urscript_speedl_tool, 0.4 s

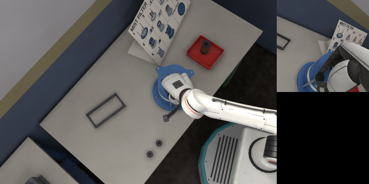R 30 1255 393, -1 100 0, -44 0 90, 13, tips 18 43 176, 22 90 178, 10 64 89, -14 61 80, -31 59 72. Camera 2308, -9 95 31, 100 9 0

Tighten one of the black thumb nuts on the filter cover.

speedl(in_tool([0.000, 0.000, 0.001, 0.00, 0.00, 0.00]), a=5)
rq_move(220)
set_thumb([0.001, -0.009, 0.000])
set_index([0.000, 0.012, 0.001])
set_middle([0.000, 0.000, 0.000])
set_ring([0.000, 0.000, 0.000])
set_little([0.000, 0.000, 0.000])
